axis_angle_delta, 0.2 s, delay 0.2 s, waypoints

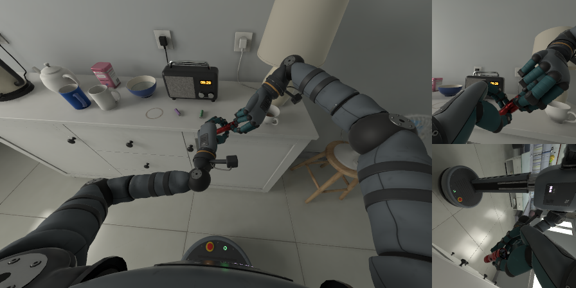R 492 -33 115, 19 70 -69, -98 10 -17, 18, tips 16 30 124, 23 63 125, 6 63 125, -10 40 60, -21 40 55. L 494 4 87, 73 -48 -49, -68 -43 -60, 16, tips 15 -31 124, 23 -62 125, 7 -62 125, -10 -43 56, -22 -42 51. Camera 130 7 467, 61 5 -79, 8 -100 0

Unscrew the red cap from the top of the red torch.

right position: 0.0 0.1 0.1; rotation: -0.19 -0.69 0.70 51.2; gripper: 0.3; thumb: -0.1 1.2 -0.3; index: -0.1 -0.6 -0.2; middle: 0.0 -0.7 -0.3; ring: 0.0 0.1 -0.2; little: 0.0 0.1 -0.2
left position: 0.3 0.2 0.3; rotation: 0.23 0.70 -0.68 23.5; gripper: 0.1; thumb: 0.2 -2.1 -0.7; index: -0.2 1.1 -0.3; middle: -0.1 0.9 -0.4; ring: 0.0 0.0 0.0; little: 0.0 0.0 0.0
